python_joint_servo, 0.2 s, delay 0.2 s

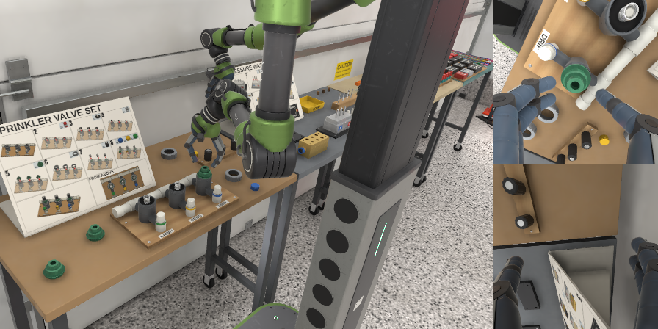R joints 0 49 27 0 -116 0, 643 -224 171, 0 0 -100, 100 0 0, 126, tips 0 -75 146, 12 74 147, -12 74 147. L joints -32 -15 111 -34 -78 -116, 382 102 132, -3 -2 -100, 86 50 -3, 48, tips 0 33 145, 12 -32 147, -12 -32 147. Torso joints 840. Camera -433 893 792, 55 -67 -50, -73 -67 11
right.servo_j([0.005, 0.858, 0.466, -0.003, -2.023, -0.005])
right.gripper.move(0.126)
right.move_thumb(0.000, -0.075, 0.146)
right.move_index(0.012, 0.074, 0.147)
right.move_middle(-0.012, 0.074, 0.147)
left.servo_j([-0.553, -0.255, 1.932, -0.592, -1.359, -2.026])
left.gripper.move(0.048)
left.move_thumb(0.000, 0.033, 0.145)
left.move_index(0.012, -0.032, 0.147)
left.move_middle(-0.012, -0.032, 0.147)
torso.move(0.840)

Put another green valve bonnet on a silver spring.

left.servo_j([-0.545, -0.256, 1.937, -0.591, -1.363, -2.029])
left.move_thumb(0.000, 0.032, 0.146)
left.move_index(0.012, -0.031, 0.147)
